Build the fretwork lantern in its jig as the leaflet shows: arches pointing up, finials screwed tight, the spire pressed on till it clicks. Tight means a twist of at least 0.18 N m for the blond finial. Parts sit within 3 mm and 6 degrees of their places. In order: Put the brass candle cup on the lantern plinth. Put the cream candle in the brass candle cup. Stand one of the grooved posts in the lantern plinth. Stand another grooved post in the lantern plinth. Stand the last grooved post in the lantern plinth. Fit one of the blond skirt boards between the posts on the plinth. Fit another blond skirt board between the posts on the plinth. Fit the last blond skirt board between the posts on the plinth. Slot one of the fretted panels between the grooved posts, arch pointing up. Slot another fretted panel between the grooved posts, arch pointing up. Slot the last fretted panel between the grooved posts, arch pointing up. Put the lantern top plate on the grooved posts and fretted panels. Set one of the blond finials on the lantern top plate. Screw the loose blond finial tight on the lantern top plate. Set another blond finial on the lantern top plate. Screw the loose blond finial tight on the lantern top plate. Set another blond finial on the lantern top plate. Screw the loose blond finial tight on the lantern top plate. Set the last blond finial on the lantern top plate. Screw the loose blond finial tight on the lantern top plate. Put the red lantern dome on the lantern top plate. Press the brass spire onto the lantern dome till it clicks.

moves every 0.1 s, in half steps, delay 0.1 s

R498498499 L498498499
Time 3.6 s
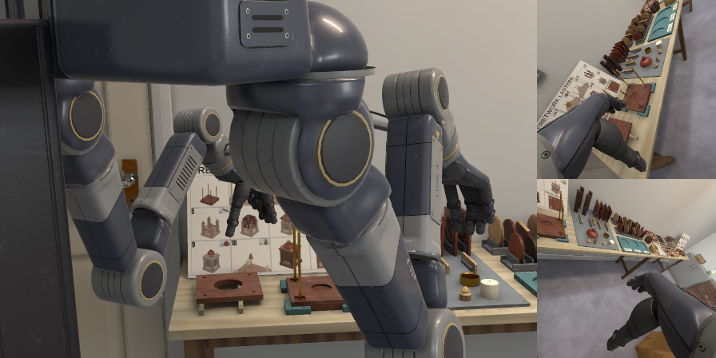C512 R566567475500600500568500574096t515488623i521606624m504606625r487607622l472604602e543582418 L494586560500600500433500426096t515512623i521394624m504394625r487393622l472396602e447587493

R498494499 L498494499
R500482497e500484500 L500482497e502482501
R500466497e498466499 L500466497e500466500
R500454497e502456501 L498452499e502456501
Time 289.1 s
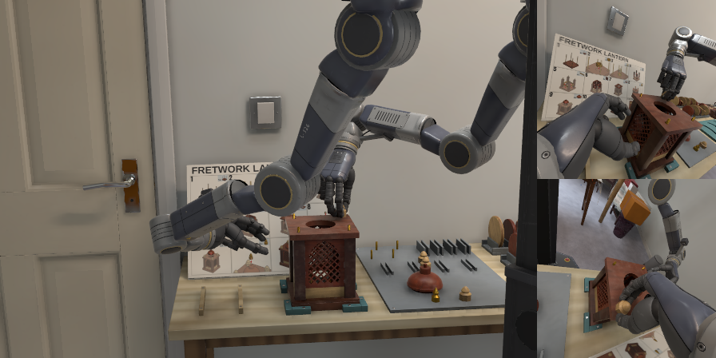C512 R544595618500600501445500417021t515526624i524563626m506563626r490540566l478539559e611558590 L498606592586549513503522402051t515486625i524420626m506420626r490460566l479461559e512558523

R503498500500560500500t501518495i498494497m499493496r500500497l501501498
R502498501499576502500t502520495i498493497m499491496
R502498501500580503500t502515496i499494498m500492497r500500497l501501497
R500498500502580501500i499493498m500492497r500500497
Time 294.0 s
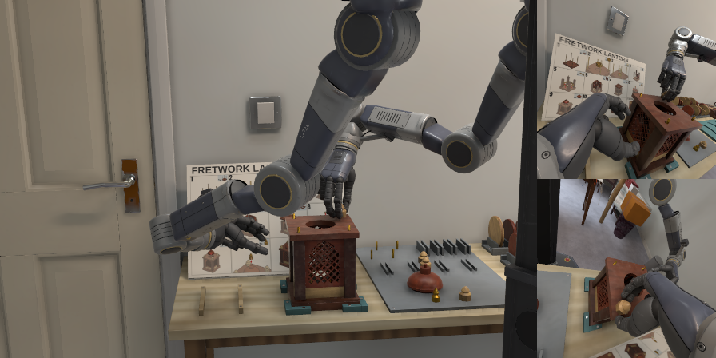C512 R544595618500600500448500415034t515523624i524571625m506571626r490540566l478540559e611556593 L498606592586549513503522402051t515486625i524420626m506420626r490460566l479461559e512558523

Rt500503500i500498500m500497500
R502500501500502500500t500505500i500495500m500494500
Rt500505500i500495500
Rt500505500i500495500m500494500
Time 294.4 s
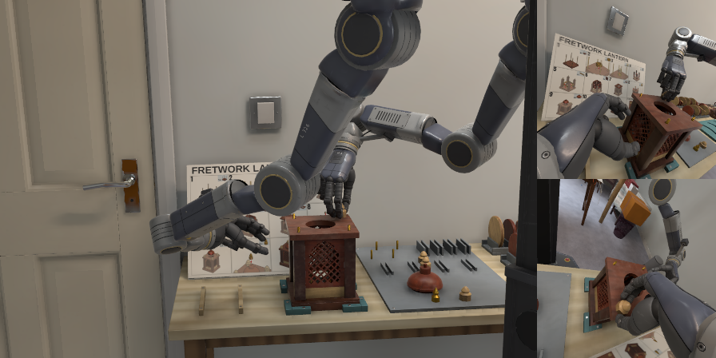C512 R544596618500600500447500415025t515527624i524567625m506566626r490540566l478540559e611556593 L498606592586549513503522402051t515486625i524420626m506420626r490460566l479461559e512558523

R503498497t500504500i500495500m500494500
R503498497500504500500t499500500i500495500m500494500
R503498497500520500500t500499500i500494500m500500499
R503500500500538500500t500507498i500498499m500496498
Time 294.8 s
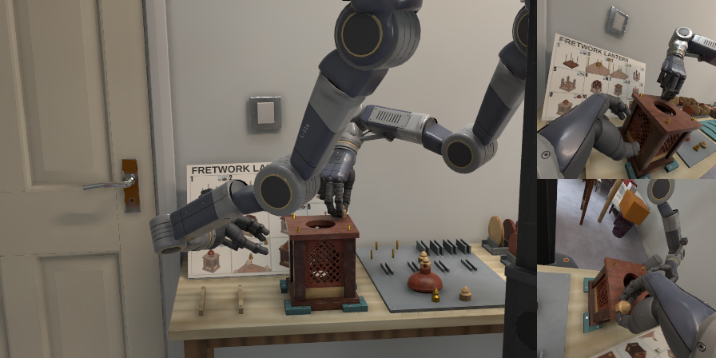C512 R544595617500600500442500419021t515526625i524562626m506563626r490540566l478540559e612558592 L498606592586549513503522402051t515486625i524420626m506420626r490460566l479461559e512558523

R503500500502560501500t502516496i499496498m500493497r500500497l501500498
R503500500502574501500t502521494i498494497m499489496
R503498500500580500500t502516495i499494498m499491496r500500497l501500497
R501498498500582500500t502517495i499493498m499490496r500500497
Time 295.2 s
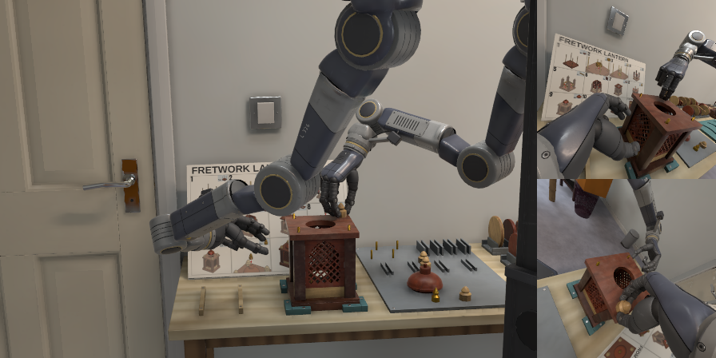C512 R544595618500600500409500458018t515530624i524563625m506564626r490540563l479540557e619565581 L498605592586549513503522402051t515486625i524420626m506420626r490460566l479461559e512558523

R501498498500582500500m500489496l500500498
R501498498500582500500t502518494i498492497r500500497l500500498
R501498498500582500500t502521493i498491497m500488495r500500497l500500498
R501498498502582501500l500501498
